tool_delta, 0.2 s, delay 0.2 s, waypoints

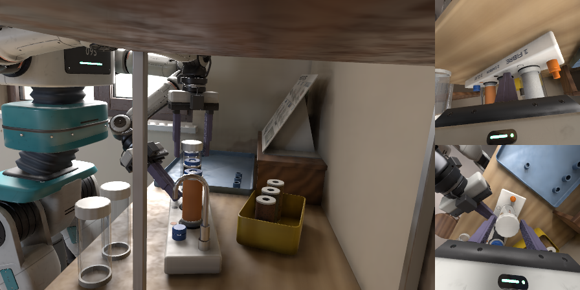R -60 215 871, 0 100 0, 94 0 33, 71. L -94 324 822, 68 61 -42, 52 0 85, 0. Base. Camera 381, 1 21 98, 100 -5 0

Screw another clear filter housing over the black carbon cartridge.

R500500490500500500500 L503502502500502500500 B500500500
